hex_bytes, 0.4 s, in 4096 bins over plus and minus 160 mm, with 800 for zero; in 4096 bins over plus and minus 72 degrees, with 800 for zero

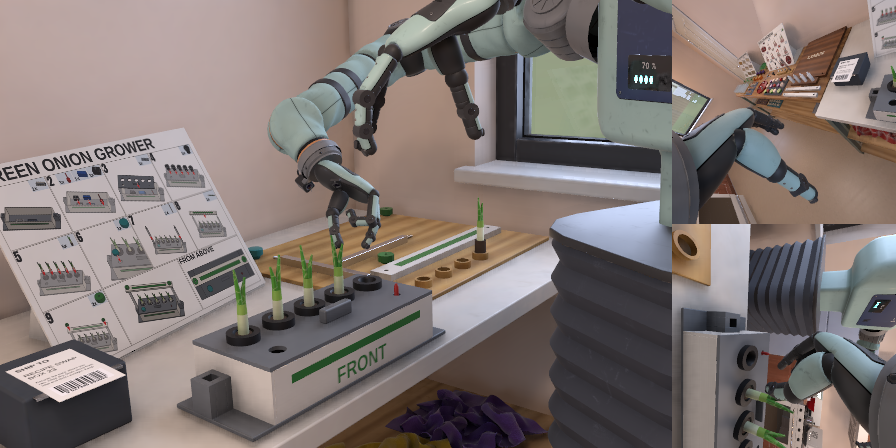R 9 280 1013, -12 77 -63, 98 -2 -22, 13, tips 13 22 104, 13 58 106, 5 36 62. L 65 86 624, 0 100 0, 93 0 38, 81, tips 13 10 103, 18 -89 104, 3 -90 105. Base. Camera 421, -1 25 97, 100 5 0

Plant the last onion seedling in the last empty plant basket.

A6D9486188789A28B8D86800800800800800800800800800800800800800800800000800800800800800800800800800800800800
